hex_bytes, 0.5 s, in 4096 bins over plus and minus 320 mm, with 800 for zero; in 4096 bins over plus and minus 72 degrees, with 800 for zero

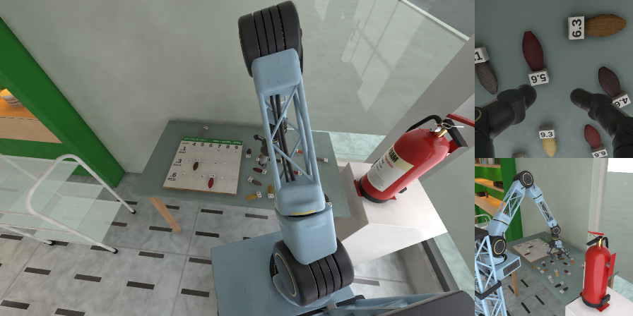R 168 837 642, -1 100 0, 64 0 77, 38, tips 0 -32 176, 30 123 159, 0 29 178, -30 124 158. Camera 916, 0 78 62, 100 0 0

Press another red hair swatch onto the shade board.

53B9B680C7FB7FE5FBBFB800800800800800800800800800800800800
